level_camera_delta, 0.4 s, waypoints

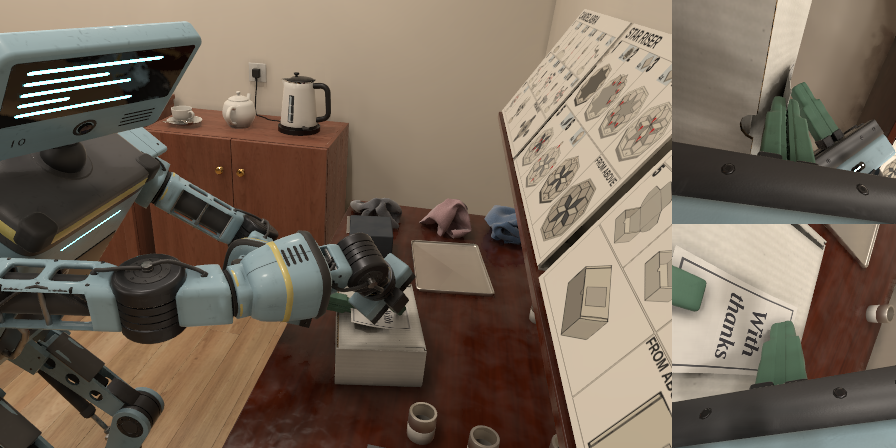R 137 565 833, 41 75 53, 64 -64 42, 0. L 55 574 846, 98 22 -1, 22 -98 0, 0. Base. Camera 669, 2 43 90, 100 -4 0

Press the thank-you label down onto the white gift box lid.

R499510500 L500500500500500500501 B500500500
